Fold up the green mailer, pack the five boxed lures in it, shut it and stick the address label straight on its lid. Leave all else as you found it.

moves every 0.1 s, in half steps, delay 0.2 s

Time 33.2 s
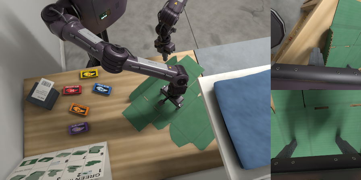C570 R550763325500600500432500573110e482666340 L551758388518593467567464435000e577658464

L509512509501500498500e499510511
Le502504496
hold
hold
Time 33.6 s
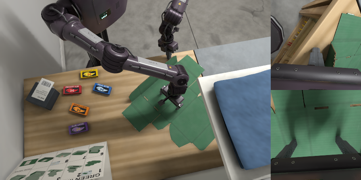C570 R550763325500600500432500573110e482666340 L555763392520592467566463435000e577662470

L528478478500502500500
L557458454500504500500
L553456445502504505500
L531468444503502508500
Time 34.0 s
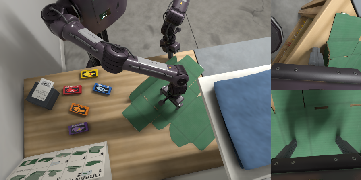C570 R550763325500600500432500573110e482666340 L561758387520592467565463434000e577660470

L511474434503500508500e499482442
L493476430505500509500e496482429
L476482433504502511500e493490430
L460492444506502512500
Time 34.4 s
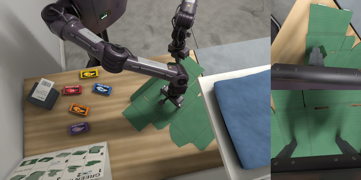C570 R550763325500600500432500573110e482666340 L565752373513594470567469432000e576656459

L452500457504500511500
L444506469502500510500
L442510486502502510500
L447514499501502512500
